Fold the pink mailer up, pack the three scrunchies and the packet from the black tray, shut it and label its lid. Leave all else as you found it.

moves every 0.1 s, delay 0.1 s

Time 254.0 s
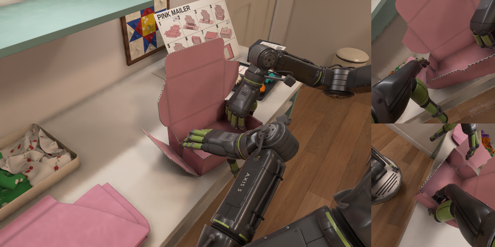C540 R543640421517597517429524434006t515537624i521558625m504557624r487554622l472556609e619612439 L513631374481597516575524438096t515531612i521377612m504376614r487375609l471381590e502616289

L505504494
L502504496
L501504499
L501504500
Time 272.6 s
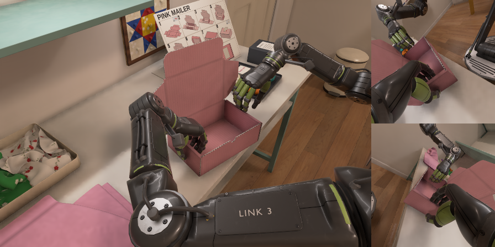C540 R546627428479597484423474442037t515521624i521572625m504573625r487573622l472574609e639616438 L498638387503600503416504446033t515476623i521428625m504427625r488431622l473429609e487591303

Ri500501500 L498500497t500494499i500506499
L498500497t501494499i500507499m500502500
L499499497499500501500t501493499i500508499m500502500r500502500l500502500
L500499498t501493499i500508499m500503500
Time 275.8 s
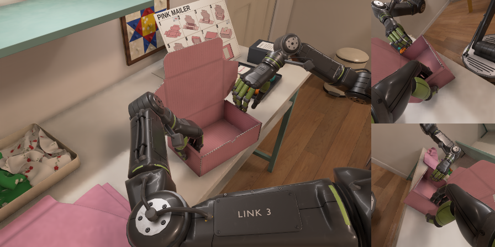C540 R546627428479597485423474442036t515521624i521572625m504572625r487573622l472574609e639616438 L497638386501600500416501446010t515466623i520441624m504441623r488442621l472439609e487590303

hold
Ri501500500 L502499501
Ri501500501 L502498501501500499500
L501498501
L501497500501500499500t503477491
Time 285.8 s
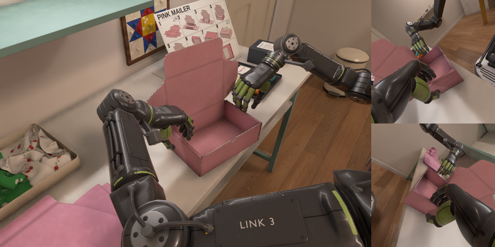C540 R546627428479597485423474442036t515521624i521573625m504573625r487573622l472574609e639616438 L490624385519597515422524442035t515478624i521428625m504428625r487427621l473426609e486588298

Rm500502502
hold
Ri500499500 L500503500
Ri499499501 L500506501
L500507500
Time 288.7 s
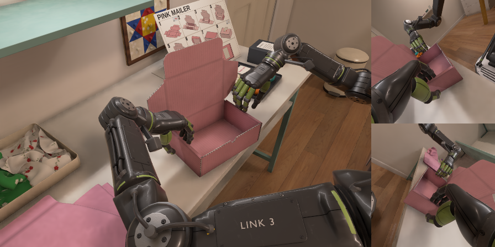C540 R546627428479597485423474442036t515521624i521572625m504573626r487573622l472574609e639616438 L490629385519597515422525442036t515478624i521428625m504427626r487427622l473426609e487591298

R495504505501497498500 L497502497499497501500
R494504508500497498500m499499501 L497502498500496500500
R492504509500496499500 L498501498500495500500
R492504509501496499500 L498501498499495500500i500502500
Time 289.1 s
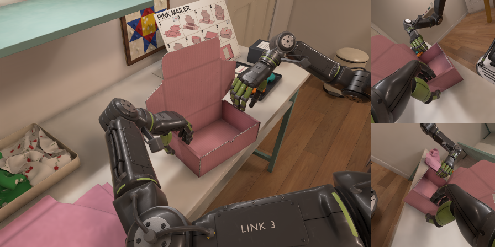C540 R544627430480597484426475438036t515521624i521572625m505573626r487573622l472574609e635615439 L490629385519597516425525438034t515478624i521429625m504429625r487428622l473426609e487591297

R492504509501496499500m499498500 L498501498499496500500m500502500
R492501508501496499500m500499499 L500500499500496500500i500498500m500500501
R493499506501496499500 L502498499500495501500i500497500m500497501
R493498505500496500500m500501499 L501498499500495500500
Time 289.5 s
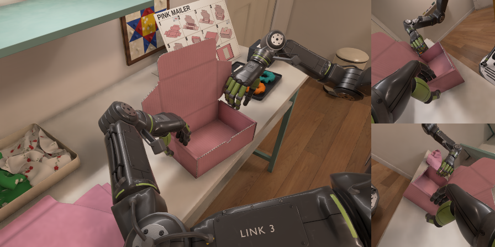C540 R540628434482597483430475433035t515521624i521572625m504571626r487573622l472574609e630613440 L489629385518597516429524433033t515478624i521431625m504431625r487428622l473426609e487591294

R493499505500496500500m500502500 L500499499500496500500m500497500
R494499505500496500500 L500499500500497500500
R496499504 L501499500500498500500
R498499502
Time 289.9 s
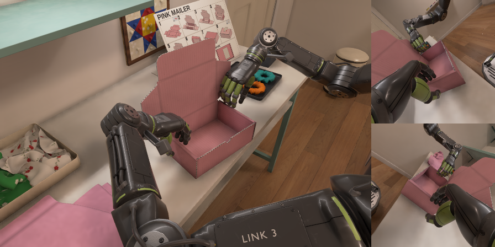C540 R537628436484597482434476429036t515521624i521572625m504572625r487573622l472574609e624611441 L489629385517597517434524429035t515478624i521428625m504428625r487428622l473426609e487591292

hold
R500499499
hold
hold
Rm500501501
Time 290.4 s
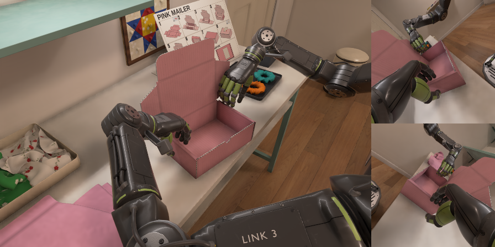C540 R536628437484597482434476429036t515521624i521572625m504572625r487573622l472574609e623611441 L489629385517597517434524429036t515478624i521428625m504427625r487428622l473426609e487591292

R506496500501502500500t500499500i500501500m500502501r500501500l500501500 L503500500499501502500
R515490502501505500500 L507502502496504505500
R524486505501510499500t500497500i500503500m500503500r500503500l500503500 L509503503494507506500t500497500
R529484507501515498500m500502499 L507504503494507506500t501493499i500502500m500502500
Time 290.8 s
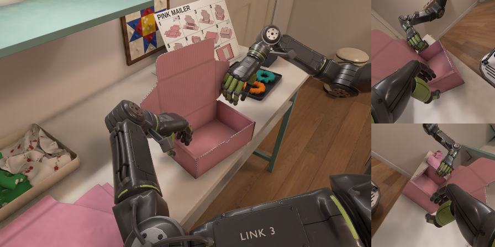C540 R540625438483597484430477432038t515521624i521573625m504574626r487574622l472575609e627611442 L490630385513598513430518430036t515478624i521428625m504427625r487428622l473426609e487591293

R525485510501517498500 L504506501494505506500t500499500i500500501m500501500r500503500l500502500e498493512
R515488515501518499500 L503508501495504506500t500494499i500503500m500502500
R506491519501518499500 L501507501496502505500t500498501i500504500m500505500r500505500l500505500
R501493522500517499500 L501504500498501502500i500505500r500504500l500505500
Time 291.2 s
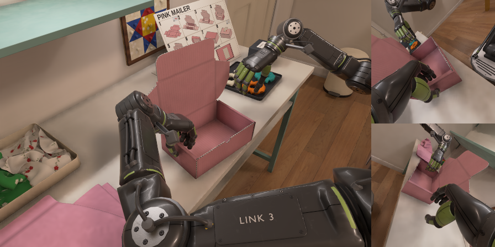C540 R549620444482598490415479452042t515518624i521575625m504576625r487576622l472577609e640609443 L492633386505600504424506435028t515473624i521430625m504429625r487430622l473427609e486588298

R499494525500517499500 Lt500498501i500504500m500505500r500505500l500505500
R498495527500518499500 Lt500496500i500505500m500505500r500505500l500505500
R497495527501518499500 Lt500495500i500505500m500505500r500505500l500505500
R496495528501518499500 Lt500496500i500505500m500505500r500505500l500505500
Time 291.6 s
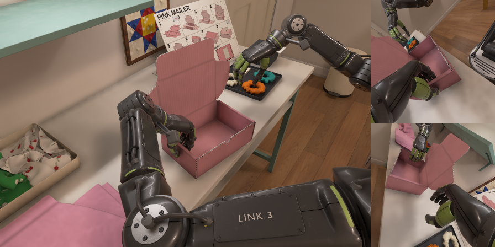C540 R548618455482598494405481476042t515518624i521575625m504576625r487576622l472577609e643607444 L492634386504600503424505435019t515470625i521436625m504436625r487436622l472434609e486588299

R496496528501518500500 Lt500495500i500505500m500505500r500505500l500505500
R496497527500518500500 L500499499t500495500i500505500m500505500r500505500l500504500
R496498526500518499500 Lt500495500i500505500m500505500r500505500l500504500
R496499524501517499500 Lt500499500i500506500m500505500r500505500l500505500
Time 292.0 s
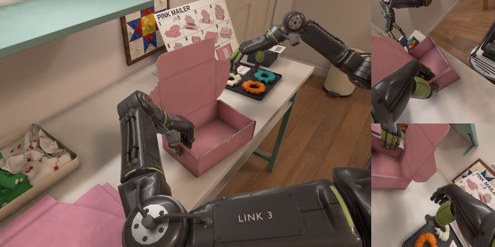C540 R546617466482598499402482499042t515518624i521575625m504576625r487576622l472577609e642606445 L492634386504600503424505435009t515465625i521442626m504442625r487442622l472440609e486588299

R496499523501517500500 Lt500495498i500502499m500501499r500501499l500505500
R496499520501518500500 L500499499t501487496i500504498m500501499r500502499
R497499519500518499500 Lt502480493i500506497m500502498r500502499
R497499519500518499500 Li499508497l501501500
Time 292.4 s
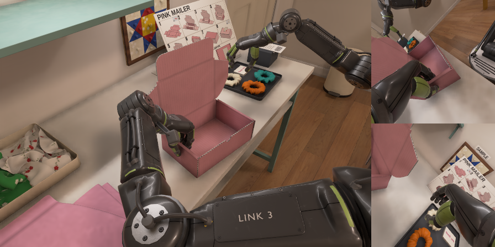C540 R544617478483599504406483528042t515518624i521575625m504576625r487576622l472577609e639606445 L492634386504600503424505435006t516464625i521443625m504443625r487444622l472445609e486588299

R497501520500518500500 Lt501482493i499510496m500505498
R497503519500518500500 Li499511496
R497503519500518500500 Ll500501500
R497503518501517499500 Lr501502499
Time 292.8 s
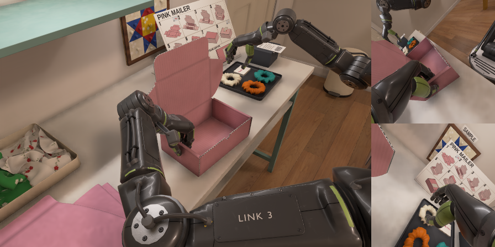C540 R543618487486599507417484553042t515518624i521575625m504576625r487576622l472577609e635606445 L492634386504600503424505435004t516463624i521443626m503444625r487445622l473445609e486588299

R497504518501517499500
R498505517500518500500
R498505516500518500500
R498506516500518499500
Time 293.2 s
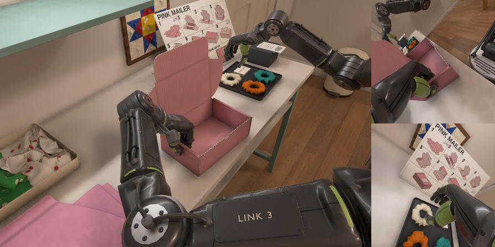C540 R542621495489599511433485573042t515518624i521575625m504576625r487576622l472577609e629606445 L492634386504600503424505435004t516463624i521443626m503444625r488445621l472445609e486588299

R498507516500518499500
R497508516500518500500
R497509515500518499500
R497510514500517499500 Lt500483494m501504498l500502499
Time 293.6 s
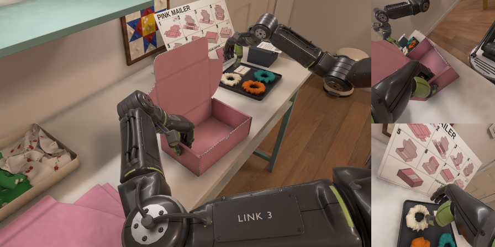C540 R541624503493599512455486588042t515518624i521575625m504576625r487576622l472577609e621607444 L492634386504600503424505435004t516463624i521443626m503444625r488445621l472445609e486588299

R497509512501515500500
R498507509501513500500
R499504505500509500500
R500501502
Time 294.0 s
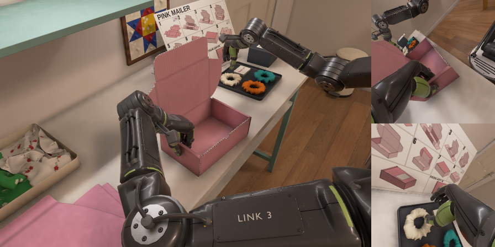C540 R540629508496599513475486596042t515518624i521575625m504576625r487576622l472577609e613606442 L492634386504600503424505435005t516463624i521443626m504444625r488445621l472446609e486588299

hold
hold
R500508499 L501499500500499500500t499485495i500510497r500501500
R500517500 L500499501500498500500t499486495i500509497m500503499
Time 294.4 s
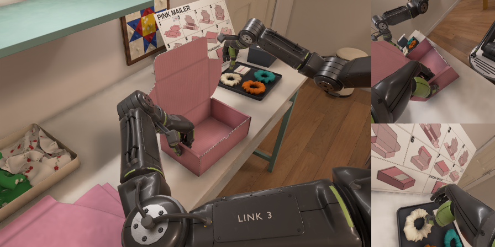C540 R539629508496599513477486596042t515518624i521575625m504576625r487576622l472577609e612606442 L492634386504600503424505435005t516463624i521443626m504444625r488445621l472447609e486588299

R500521499 L499499501500498500500
R501520499 L499499501500498500500t499487496i499508497
R501521499 L499499501500498500500l501500500
R501519500 L500499500501498500500
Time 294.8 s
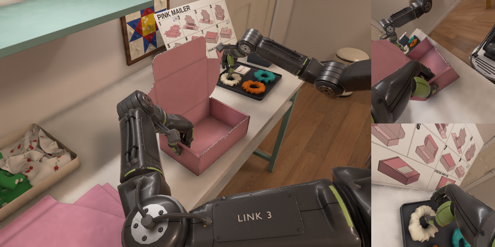C540 R539639508497599513477486596042t515518624i521575625m504576625r487576622l472577609e613609440 L491634387504600503426505433005t516464625i521443626m504444625r488445622l472446609e486588299

R501512500 Lt499487496m500502499
Li500507497
L500499500t499488496
Rt500505500i500496500m500496500r500495499l501495500 Lt499491497i500506498l499500500
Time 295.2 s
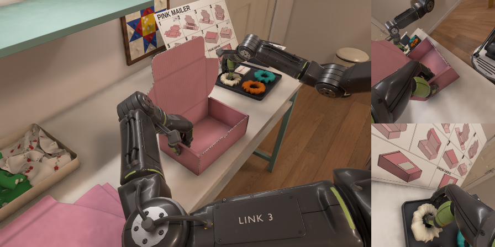C540 R539642508496599514477485596042t515518624i521575625m504576625r487576622l472577609e613610439 L491634387504600504427506432005t516463625i521443625m504444625r488445622l473446609e486588299

R502503499499500499500 Lt500497499i500502500m500501500r500501500l499500500
Ri500496500m500496500 Lt500501500i500499500m500499500r500499500l500499500
Rt500502500i500498500m500501500r500496500l500497500 Lt500503500i499497500m500497500r500497500l500497500
Rt500507499i500495500m500499500l500497500 Lt500503500i499496500m500496500r500496500l501496500
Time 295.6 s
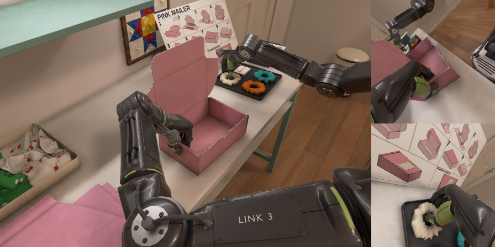C540 R539642509496599515477485596035t515523624i521574625m504571625r487571621l473573609e613610439 L491634387504600504427506432008t516465625i521442626m504443625r488444622l472445609e486588299

Rt501510498i500493499m500498499
Rr500498500l500498500 Li500499500m500499500r500497500l500495500
R501504498t500506499i500492499m500497500r500498500l500498500 Li501500500
Rt500502500 Lt499504500i501496500m500495500r500494500l500492500
